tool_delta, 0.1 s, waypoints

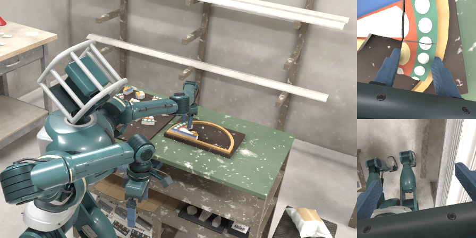R -48 828 909, 0 100 0, -21 0 -98, 110. L 132 1098 1868, 0 100 0, -52 0 85, 47. Base. Camera 1965, 4 50 87, 100 -8 0

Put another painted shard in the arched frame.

L500500500500500501507 B500500500
